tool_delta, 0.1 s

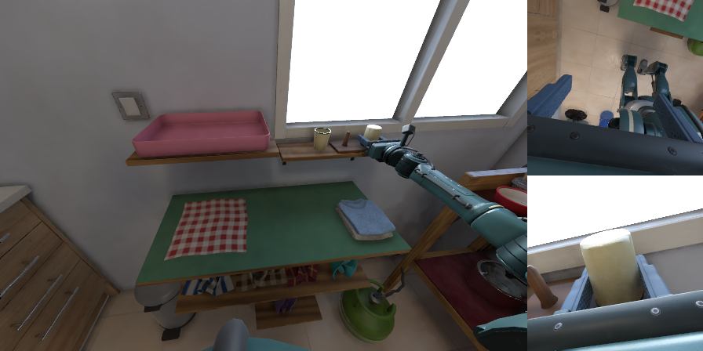R 405 281 657, -14 0 99, 99 -1 14, 54. L -333 14 128, 0 100 0, 99 0 14, 110. Base. Head -8 35. Camera 547, 0 57 82, 100 0 0

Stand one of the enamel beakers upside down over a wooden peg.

R500499500500500500526 L500500500 B500500500 E501499
